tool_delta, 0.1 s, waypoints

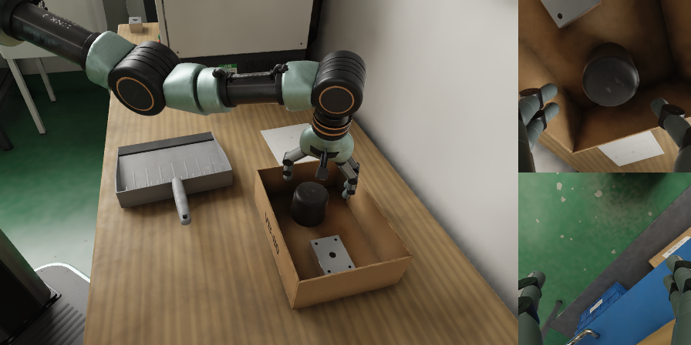R -301 574 -59, 0 100 0, 50 0 87, 126, tips 0 -75 146, 12 74 147, -12 74 147. L 133 455 465, 5 98 17, -96 0 28, 101, tips 0 60 145, 12 -59 147, -12 -59 147. Camera 1368, 3 68 73, 100 -4 0

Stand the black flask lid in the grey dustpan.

R500500500500500500500 L503501505498500489501t500500500i500500500m500500500
